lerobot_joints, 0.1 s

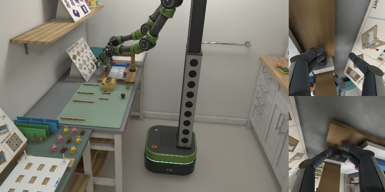R joints 9 28 43 60 -56 123, 638 -168 47, -9 47 -88, -88 -44 -15, 22, tips 0 -20 145, 12 19 146, -12 19 147. L joints -25 23 53 -28 -21 -130, 662 -53 56, 26 -27 -93, 96 0 26, 59, tips 0 39 145, 12 -37 147, -12 -38 147. Torso joints 816. Base. Camera 68 2134 949, 8 -88 -46, -99 -11 3
{"right_j1.pos": 9.2, "right_j2.pos": 27.7, "right_j3.pos": 43.0, "right_j4.pos": 60.0, "right_j5.pos": -55.7, "right_j6.pos": 122.8, "right_grip.pos": 18, "right_thumb_x.pos": 0.0, "right_thumb_y.pos": -20.4, "right_thumb_z.pos": 145.3, "right_index_x.pos": 11.5, "right_index_y.pos": 19.2, "right_index_z.pos": 146.2, "right_middle_x.pos": -11.5, "right_middle_y.pos": 19.1, "right_middle_z.pos": 146.6, "left_j1.pos": -25.3, "left_j2.pos": 22.7, "left_j3.pos": 53.3, "left_j4.pos": -27.5, "left_j5.pos": -21.4, "left_j6.pos": -130.1, "left_grip.pos": 47, "left_thumb_x.pos": 0.0, "left_thumb_y.pos": 38.9, "left_thumb_z.pos": 145.3, "left_index_x.pos": 11.5, "left_index_y.pos": -37.4, "left_index_z.pos": 146.6, "left_middle_x.pos": -11.5, "left_middle_y.pos": -38.0, "left_middle_z.pos": 146.5, "t1.pos": 815.8, "forward.pos": 0.0, "left.pos": 0.0, "turn_left.pos": 0.0}

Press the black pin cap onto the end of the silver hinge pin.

{"right_j1.pos": 9.2, "right_j2.pos": 27.7, "right_j3.pos": 43.0, "right_j4.pos": 60.0, "right_j5.pos": -55.7, "right_j6.pos": 122.8, "right_grip.pos": 10, "right_thumb_x.pos": 0.0, "right_thumb_y.pos": -15.4, "right_thumb_z.pos": 145.3, "right_index_x.pos": 11.5, "right_index_y.pos": 15.2, "right_index_z.pos": 146.2, "right_middle_x.pos": -11.5, "right_middle_y.pos": 15.0, "right_middle_z.pos": 146.2, "left_j1.pos": -25.5, "left_j2.pos": 22.7, "left_j3.pos": 53.2, "left_j4.pos": -28.3, "left_j5.pos": -21.4, "left_j6.pos": -128.8, "left_grip.pos": 48, "left_thumb_x.pos": 0.0, "left_thumb_y.pos": 39.1, "left_thumb_z.pos": 145.3, "left_index_x.pos": 11.5, "left_index_y.pos": -37.8, "left_index_z.pos": 146.7, "left_middle_x.pos": -11.5, "left_middle_y.pos": -38.0, "left_middle_z.pos": 146.9, "t1.pos": 815.8, "forward.pos": 0.0, "left.pos": 0.1, "turn_left.pos": 0.0}
